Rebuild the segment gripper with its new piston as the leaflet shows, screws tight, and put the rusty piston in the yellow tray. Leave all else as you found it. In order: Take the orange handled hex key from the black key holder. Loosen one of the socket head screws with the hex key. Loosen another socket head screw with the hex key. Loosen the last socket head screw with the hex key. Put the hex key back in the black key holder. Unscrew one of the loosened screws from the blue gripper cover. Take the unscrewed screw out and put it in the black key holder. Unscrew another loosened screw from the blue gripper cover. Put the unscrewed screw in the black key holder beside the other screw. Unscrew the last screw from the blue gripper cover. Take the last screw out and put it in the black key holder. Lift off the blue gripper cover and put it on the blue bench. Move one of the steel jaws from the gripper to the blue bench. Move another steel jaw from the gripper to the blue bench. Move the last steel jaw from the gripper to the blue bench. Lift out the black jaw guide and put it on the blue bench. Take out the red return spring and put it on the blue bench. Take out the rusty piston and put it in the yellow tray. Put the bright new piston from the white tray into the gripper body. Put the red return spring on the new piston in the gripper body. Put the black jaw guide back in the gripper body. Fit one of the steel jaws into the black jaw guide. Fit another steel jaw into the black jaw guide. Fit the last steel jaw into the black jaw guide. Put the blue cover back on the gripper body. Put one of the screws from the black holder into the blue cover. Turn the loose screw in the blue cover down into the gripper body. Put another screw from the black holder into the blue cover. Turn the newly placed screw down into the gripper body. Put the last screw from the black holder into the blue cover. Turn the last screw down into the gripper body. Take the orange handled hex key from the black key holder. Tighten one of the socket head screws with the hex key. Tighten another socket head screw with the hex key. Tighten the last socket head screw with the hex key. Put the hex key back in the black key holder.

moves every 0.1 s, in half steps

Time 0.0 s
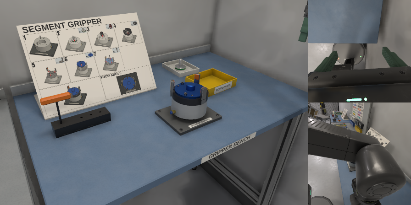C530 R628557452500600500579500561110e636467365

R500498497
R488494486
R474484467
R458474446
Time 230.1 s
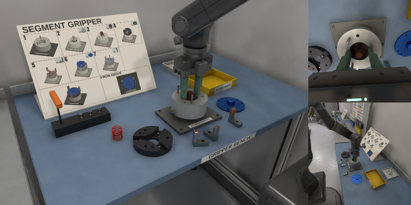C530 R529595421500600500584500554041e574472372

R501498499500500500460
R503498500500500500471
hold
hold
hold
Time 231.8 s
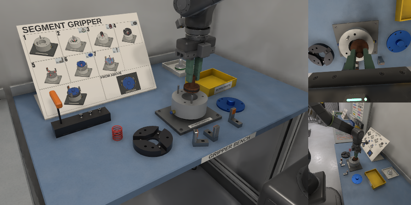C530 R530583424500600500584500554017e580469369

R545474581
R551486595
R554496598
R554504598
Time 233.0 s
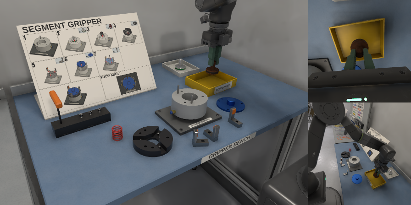C530 R559592479500600500584500554017e579483403

R501506501
hold
hold
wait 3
R498496496
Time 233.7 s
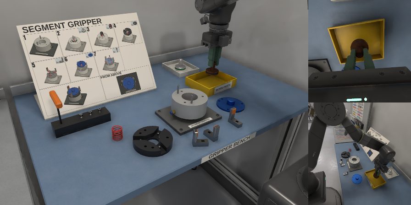C530 R559593479500600500584500554017e579483404

hold
hold
hold
R501520499
R501540499
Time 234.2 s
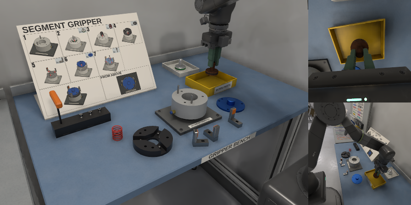C530 R559594479500600500584500554017e579484405

R500550497
R498544496
R498532496
R500520497
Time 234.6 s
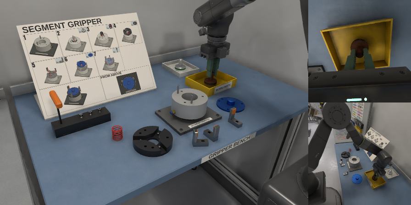C530 R558604478500600500584500554017e576487409

R500508497
hold
hold
R501504499500500500524
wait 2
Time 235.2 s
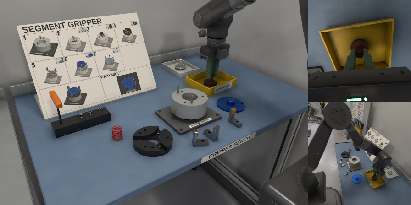C530 R558605478500600500584500554017e576488409

hold
hold
hold
hold
hold
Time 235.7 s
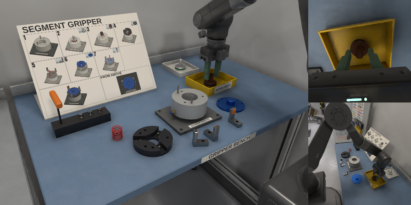C530 R558606478500600500584500554041e576488409

R500484497
R500462497
R493448507
R484448523
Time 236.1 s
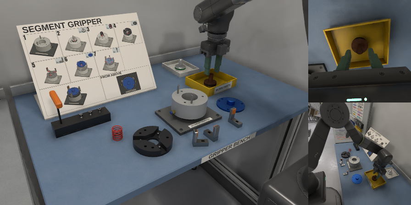C530 R558599479500600500584500554041e577486407

R470454543
R457460566
R448468581
R444476585
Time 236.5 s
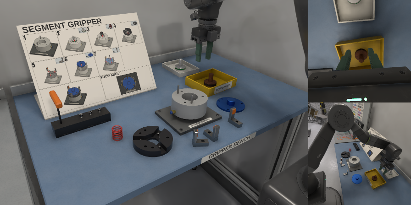C530 R549591492500600500584500554041e573492413

R441482585
R439488588
R441500582
R448516572
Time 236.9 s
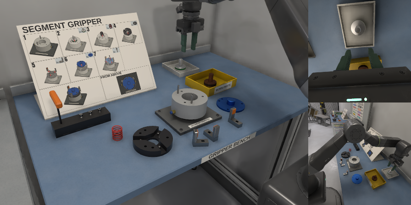C530 R536589511501600499584500554041e565509426

R462528552
R481536526
R494528506
R500514500
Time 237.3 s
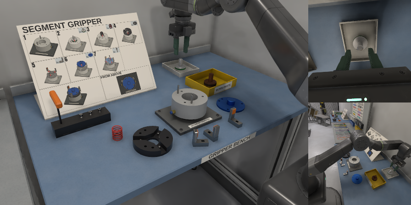C530 R531595518501600499584500554041e561521432

hold
hold
hold
R503512497
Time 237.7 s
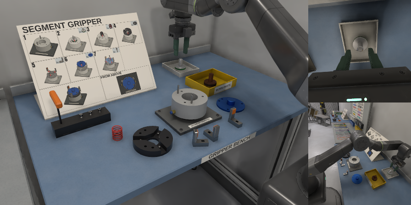C530 R531596519500600500584500554041e561521432

R504530496
R503540497
R503538497
R503532497
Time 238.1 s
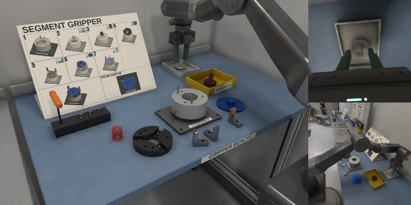C530 R531604518500600500584500554041e560523433

R501524499
R501512499
hold
hold
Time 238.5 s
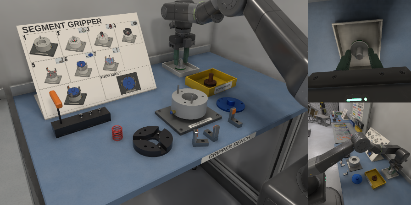C530 R531607518500600500584500554041e560524433

hold
R499498499500500500460
hold
hold
hold
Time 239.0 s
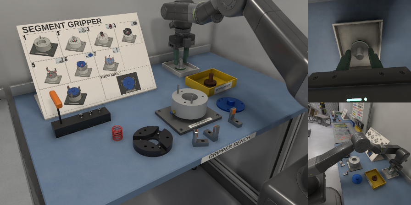C530 R531607518500600500584500554041e560524434

hold
hold
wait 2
R501494499
R501476496
